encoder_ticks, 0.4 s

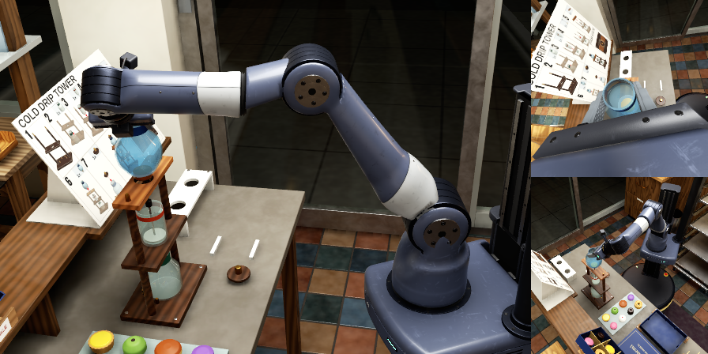R joints 14 42 42 -49 94 86, 559 -309 442, -18 -72 -67, -97 24 0, 50. Torso joints 499. Base. Camera 583 888 1031, -19 -82 -53, -96 27 -7
2207,2529,2522,1492,3119,3021,50,499,0,0,2048

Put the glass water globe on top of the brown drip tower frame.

2206,2529,2533,1492,3113,3030,40,499,0,0,2048
